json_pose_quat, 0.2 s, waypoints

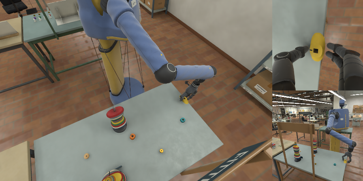R 722 -353 16, -16 -15 -98, 71 66 -22, 57, tips 0 -41 177, 15 39 178, -15 39 178. Base. Camera 477 -1096 1076, -17 55 -82, 96 27 -1
{"arm": {"position": [0.722, -0.353, 0.016], "rotation": [0.045, -0.397, -0.911, 0.102], "gripper": 0.057, "thumb": [0.000, -0.041, 0.177], "index": [0.015, 0.039, 0.178], "middle": [-0.015, 0.039, 0.178]}, "base": [0.000, 0.000, 0.000]}

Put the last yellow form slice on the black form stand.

{"arm": {"position": [0.721, -0.355, 0.017], "rotation": [0.048, -0.397, -0.910, 0.108]}}
